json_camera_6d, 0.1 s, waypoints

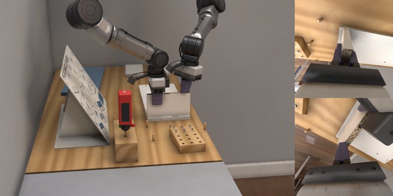R 147 -34 1697, -13 93 34, -77 -31 56, 0. L 37 10 1703, 2 93 36, -11 -36 93, 16. Base. Camera 1477, -1 -93 -36
{"right": {"position": [0.147, -0.034, 1.697], "rotation": [-0.627, 0.188, -0.756, -0.768, -0.313, 0.559], "gripper": 0.000}, "left": {"position": [0.037, 0.010, 1.703], "rotation": [-0.994, 0.053, -0.095, -0.108, -0.355, 0.929], "gripper": 0.016}, "base": [0.000, 0.000, 0.000]}

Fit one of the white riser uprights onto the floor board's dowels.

{"right": {"position": [0.150, -0.021, 1.709], "rotation": [-0.626, 0.183, -0.758, -0.767, -0.318, 0.557], "gripper": 0.001}, "left": {"position": [0.033, 0.023, 1.707], "rotation": [-0.994, 0.054, -0.097, -0.110, -0.352, 0.930], "gripper": 0.000}, "base": [0.000, 0.001, 0.000]}
